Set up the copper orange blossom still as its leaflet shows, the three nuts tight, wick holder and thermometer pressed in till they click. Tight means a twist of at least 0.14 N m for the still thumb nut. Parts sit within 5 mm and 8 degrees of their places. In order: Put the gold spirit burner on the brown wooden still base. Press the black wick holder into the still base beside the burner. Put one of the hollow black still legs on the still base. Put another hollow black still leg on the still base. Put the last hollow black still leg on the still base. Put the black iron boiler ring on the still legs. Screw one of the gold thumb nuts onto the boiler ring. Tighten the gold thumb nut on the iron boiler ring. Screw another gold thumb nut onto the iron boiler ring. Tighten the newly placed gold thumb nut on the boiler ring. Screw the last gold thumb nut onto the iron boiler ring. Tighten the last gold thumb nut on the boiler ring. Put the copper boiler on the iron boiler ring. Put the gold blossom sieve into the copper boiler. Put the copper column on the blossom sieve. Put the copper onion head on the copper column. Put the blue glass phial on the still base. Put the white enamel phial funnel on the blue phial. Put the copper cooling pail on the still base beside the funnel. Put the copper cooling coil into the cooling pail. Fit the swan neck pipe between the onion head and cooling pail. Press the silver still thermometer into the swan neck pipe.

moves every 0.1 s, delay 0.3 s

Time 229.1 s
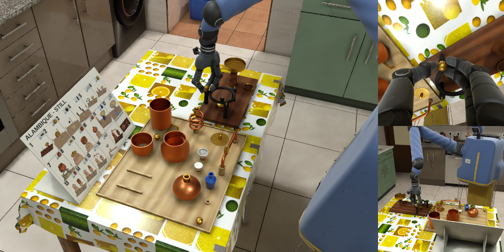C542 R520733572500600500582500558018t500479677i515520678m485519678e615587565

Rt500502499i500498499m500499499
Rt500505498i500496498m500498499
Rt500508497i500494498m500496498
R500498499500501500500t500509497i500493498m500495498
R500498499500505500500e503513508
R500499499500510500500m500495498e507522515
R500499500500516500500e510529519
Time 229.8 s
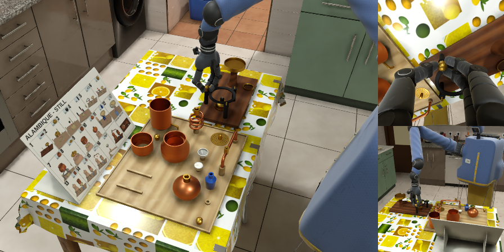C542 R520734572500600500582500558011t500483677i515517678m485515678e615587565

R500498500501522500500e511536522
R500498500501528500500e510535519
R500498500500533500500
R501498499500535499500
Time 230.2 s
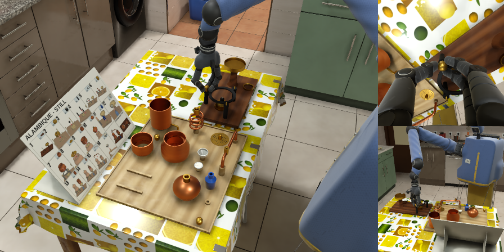C542 R520734572500600499589500545009t500484677i515517678m485514677e618595570

R501498499500535499500
R500499499500535500500
R501499499500535500500e502512505
R501498499500535500500e501510504
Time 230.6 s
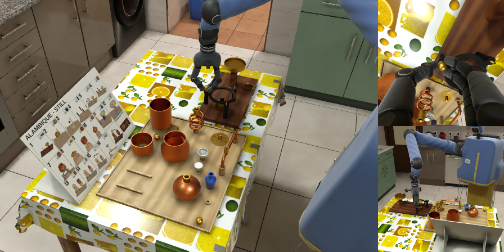C542 R520733572500600500600500498009t500483677i515517678m485514677e622605576

R501499499500535500500e499505501
R501499499500535500500e498504501
R501498498500535499500e499508503
R501499499500535499500e500512504
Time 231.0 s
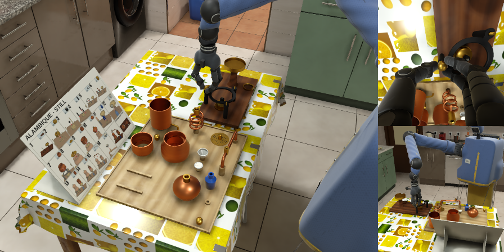C542 R520733573500600500584500446009t500483677i515516678m485514677e623610578

R501499499500535500500e502513504
R502499498500535500500e502512504
R502499498500535500500e501512504
R501499498500535500500t500509496m500497499e498502500
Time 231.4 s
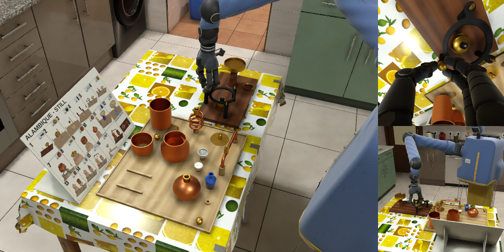C542 R521734573500600500545500410009t500483677i515516678m485514677e624612579

R501498497500535500500e497495497
R501498497500535500500e498501500
R501498497500535500500e500509503
R501498497500535500500e498502500
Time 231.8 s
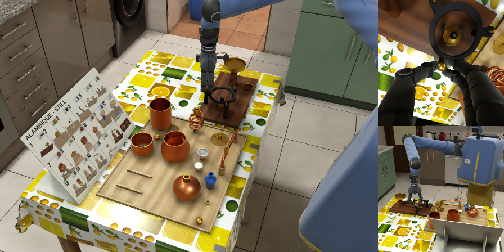C542 R521734573500600500491500400009t500483677i515516678m485514677e625615580

R501498496500535500500e497495497
R501498496500534500500e498500499
R501498496500534500500e499508502
R500498496500535500500e499509503
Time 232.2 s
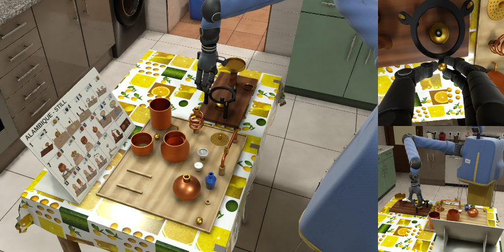C542 R522734573499600500441500419009t500483676i515516678m485514677e626615580

R500498496500535500500e497504501
R500498496500535500500e497502500
R499498496500534500500e496495497
R499498496499535500500e496496497
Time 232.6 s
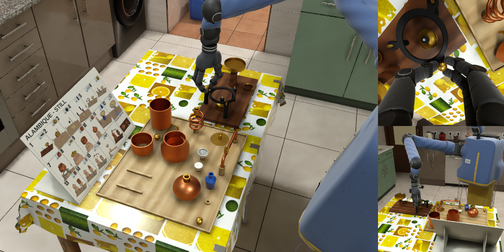C542 R522734573500600500408500461009t500483676i515516678m485514677e626615581

R499498496500535500500e498504500
R499498497500535500500e499510503
R498498496500534500500e498509502
R498498496500530500500e496498498
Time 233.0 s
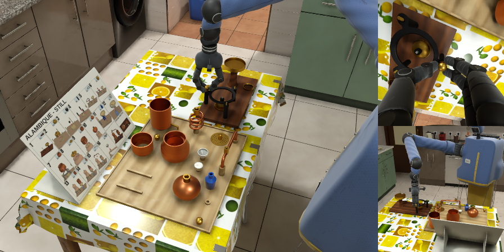C542 R522734572500600500401500515009t500483676i515516678m485514677e625614580

R498498497500524500500e496493497
R498498497500518500500e497498499
R499498497500512500500
R499498498500506500500
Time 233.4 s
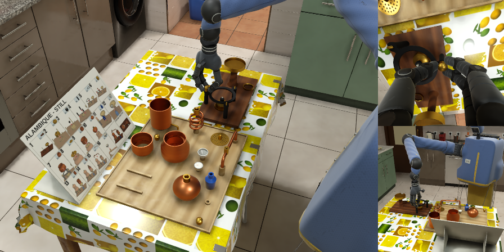C542 R522734572500600500418500557009t500484676i515516678m485514677e625615580

hold
hold
Rt500506498i500496498m500497499
Rt500502500i500499500m500499500
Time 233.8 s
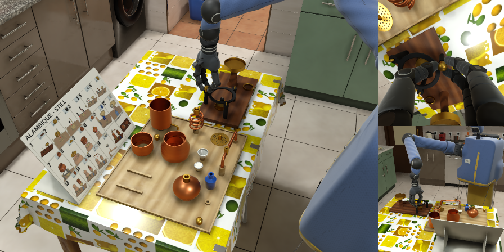C542 R522734572500600500435500576009t500484676i515516678m485515678e625614580

Rt500499500i500501500m500501500
Rt500498500i500502500m500502500
Rt500497500i500503500m500503500
Rt500496500i500504500m500505500
Rt500494500i500506500m500508500
Rm500508500
Rm500505500
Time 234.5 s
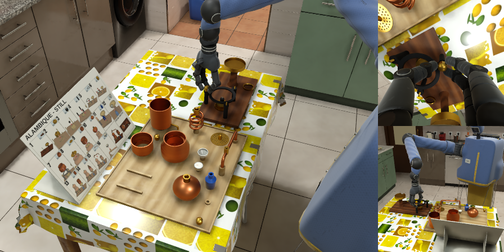C542 R522734572500600500435500576015t500480677i515519678m485517678e625614580

Ri500501500m500501500
Rt500499500
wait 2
R500498498500494500500
R500498498500487500500
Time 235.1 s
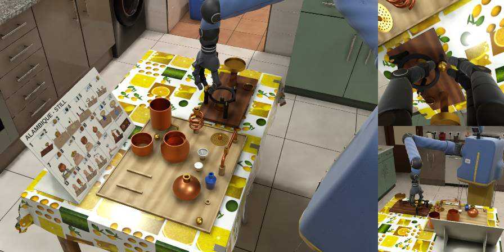C542 R521733572500600500435500576027t500475677i515524678m485525678e624614580

R500499499500480500500
R501499500500474500500e499494498
R501498500500466500500e499491496
R501497500500460500500e498490496
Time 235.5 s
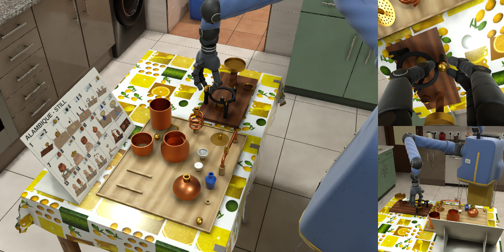C542 R521733571500600500425500566027t500474677i515524678m485525678e624614580

R501498500500458500500e497491496
R500498500500457500500e497490496
R499499499500458500500e496491495
R499498499500458500500e495490494
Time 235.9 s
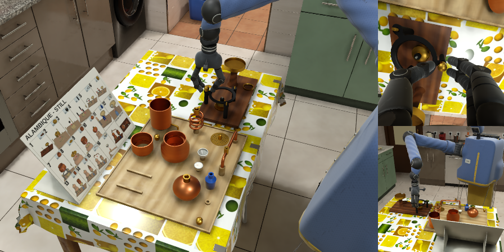C542 R522733572500600500403500526027t500474677i515524678m485525678e624610578

R500498500500457500500e495490494
R499497500500458501500e495489494
R500499499500458500500e494489494
R499499499501457500500e493489493
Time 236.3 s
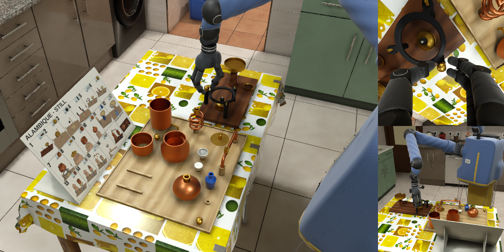C542 R522733572500600500412500453027t500474677i515524678m485524678e622604576

R499498499500457500500e493489493
R500498500500458500500e494489493
R499498500500458501500e493489492
R499499498500457500500e492490491
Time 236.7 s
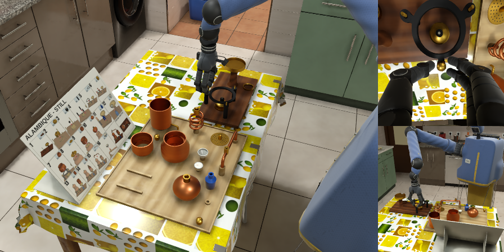C542 R521734573500600500459500409027t500474677i515524678m485524678e620598572

R499498498500458500500e491490491
R499498499500459500500e495496496
R500498499500460500500e498503501
R500499498500460501500e499505502
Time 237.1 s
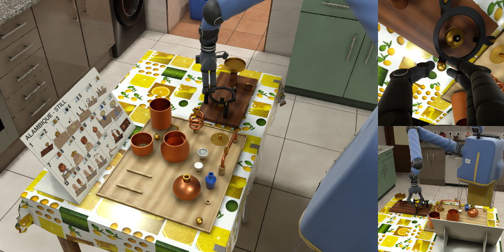C542 R521733573500600499523499403027t500474677i515524678m485524678e617592568

R499499498500459501500e500506503
R499499498501459500500e497502499
R500498498501459500500e498504501
R500498497500459500500e500506503
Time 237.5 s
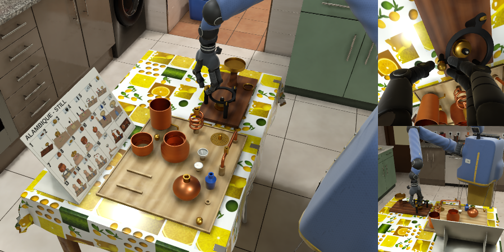C542 R521733573500600499570499429027t500474677i515524678m485524678e616590567

R500498498500460500500e501509506
R500499498500460500500e499506503
R500499498500462500500e501510506
R499498497500467500500e506521513
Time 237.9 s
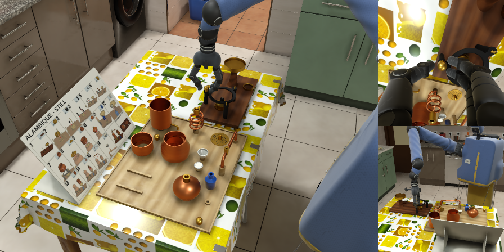C542 R520733572500600500600500493027t500474677i515524678m485524678e617591567

R500498498500475500500e507525514
R501499499500481500500e506522511
R500499498500488500500e503515507
R500499498e499508504
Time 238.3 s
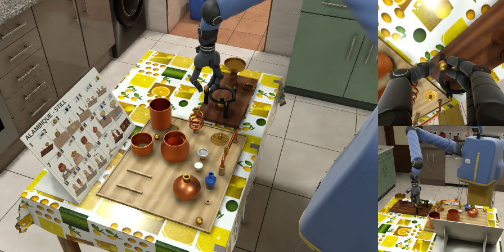C542 R520733572500600500589500545027t500474677i515524678m485524678e618595571

R500498499501499500500e498504502
hold
hold
Rt500506500i500494500m500496501
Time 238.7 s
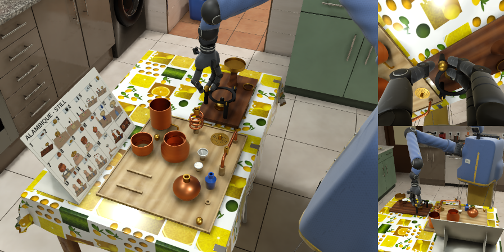C542 R520733572500600500582500558027t500474677i515524678m485524678e620601574

hold
Rt500506500i500494500m500495500
Rt500506500i500494500m500494500
Rt500506500i500494500m500494500
Rt500501500i500498500m500494500
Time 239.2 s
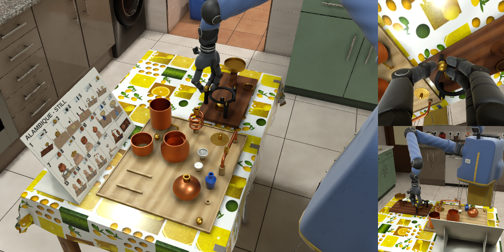C542 R520733572500600500581500558022t500477677i515522678m485523678e621601574

R500499498500503500500i500499499m500497499
R500499498500508500500t500505498i500495498
R500499498500513500500t500509497i500493498m500496498
R500499498500519500500t500511496i500492497m500494498
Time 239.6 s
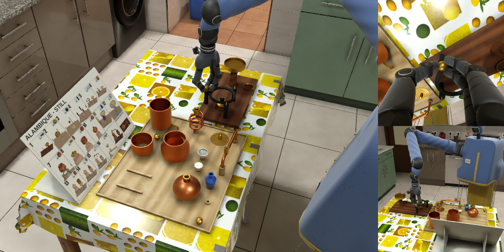C542 R520733572500600500582500558012t500482678i515517679m485516679e620601574

R500499499500525500500
R501498499500531500500i500492497
R501498499500534500500e501511504
R501499499500535500500e500511504
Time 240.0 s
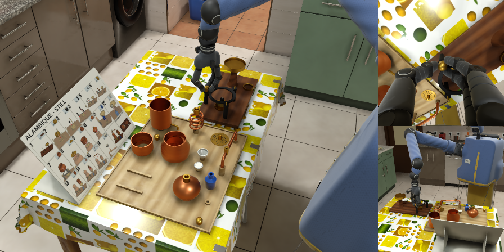C542 R520733572500600500591500540010t500483677i515516679m485516678e621603575

R500499499500535500500e500513505
R501499499500535500500e501514505
R501498499500536500500e501513504
R501499498500535499500
